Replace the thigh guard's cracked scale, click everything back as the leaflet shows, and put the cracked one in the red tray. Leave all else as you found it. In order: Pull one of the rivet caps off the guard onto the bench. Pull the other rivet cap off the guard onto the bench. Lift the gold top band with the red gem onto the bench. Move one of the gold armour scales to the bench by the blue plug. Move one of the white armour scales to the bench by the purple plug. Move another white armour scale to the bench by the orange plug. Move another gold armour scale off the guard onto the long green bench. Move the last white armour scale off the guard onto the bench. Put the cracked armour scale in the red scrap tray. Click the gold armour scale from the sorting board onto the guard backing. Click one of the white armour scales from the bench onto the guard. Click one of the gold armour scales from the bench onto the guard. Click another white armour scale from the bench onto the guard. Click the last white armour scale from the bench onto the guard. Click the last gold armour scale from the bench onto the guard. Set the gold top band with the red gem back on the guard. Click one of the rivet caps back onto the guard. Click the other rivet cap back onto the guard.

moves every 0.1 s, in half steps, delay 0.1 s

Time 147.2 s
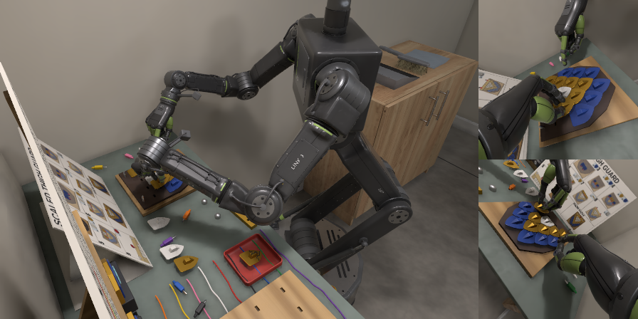C539 R430676494495599491450490414000t533578594i529610621m505540564r490537559l478538555e503654557 L435674446511598515567504426006t515463624i524444626m506442625r490457556l478458551e511649393

hold
hold
L503502503495498503500
L505504505490496506500
L505506503493496505500
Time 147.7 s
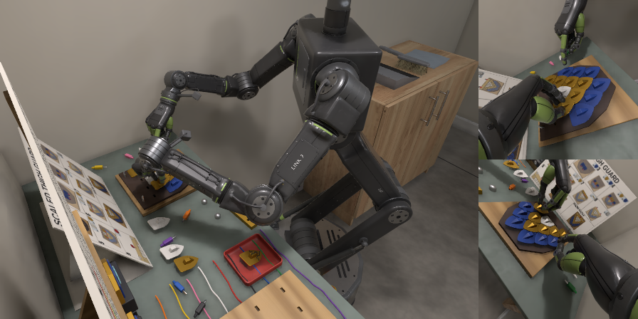C539 R430676494495599491450490414000t533578594i529610621m505540564r490537559l478538555e503654557 L435675446509599512568503427006t515463624i524444626m506442625r490457556l478458551e512650393

L504506501
L502506500
L502506502
L502508502
L502508500
